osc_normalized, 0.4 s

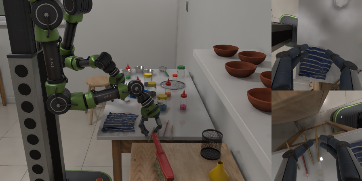R 484 -152 33, -1 0 -100, -99 16 1, 16, tips 0 -17 145, 12 16 147, -12 16 147. L 292 131 86, 0 0 -100, 99 16 0, 44, tips 0 31 145, 12 -30 146, -12 -30 146. Base. Camera 507 -1347 728, -7 93 -37, 100 7 -1

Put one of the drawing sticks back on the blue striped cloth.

[0.001, -0.027, -0.022, 0.000, 0.000, 0.000, 0.81, 0.000, 0.004, -0.001, 0.000, -0.004, 0.001, 0.000, -0.004, 0.001, 0.000, 0.000, 0.000, 0.000, 0.000, 0.000, 0.30, 0.000, 0.000, 0.000, 0.000, 0.000, 0.000, 0.000, 0.000, 0.000, 0.000, 0.000, 0.000]
